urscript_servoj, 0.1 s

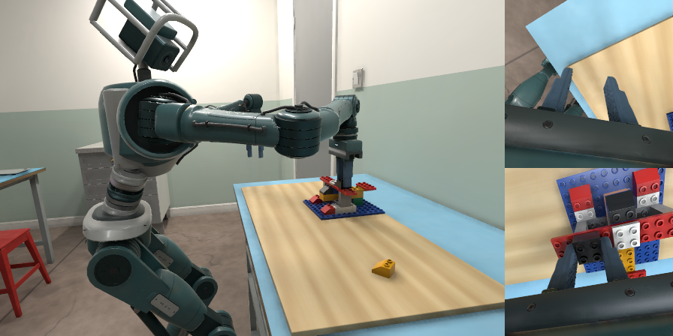R joints 81 44 -75 84 -98 98 51, 529 -259 111, 1 0 -100, 21 98 0, 31. L joints 85 43 -76 111 -90 101 106, 418 159 142, 0 0 -100, 61 -79 0, 42. Torso joints 334. Base. Camera 20 -905 325, 33 92 -21, 94 -35 -5
servoj([1.4137, 0.7664, -1.3017, 1.4729, -1.7048, 1.7143, 0.8886]) # right
rq_move(184) # right
servoj([1.4808, 0.7436, -1.3265, 1.9419, -1.5659, 1.7676, 1.8517]) # left
rq_move(158) # left
set_torso([0.334])
set_base([0.000, 0.000, 0.0000])

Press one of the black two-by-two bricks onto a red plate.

servoj([1.4106, 0.7664, -1.3027, 1.4673, -1.7053, 1.7094, 0.8834]) # right
rq_move(255) # right
servoj([1.4810, 0.7427, -1.3266, 1.9404, -1.5658, 1.7679, 1.8513]) # left
rq_move(157) # left
set_base([0.000, 0.000, 0.0001])
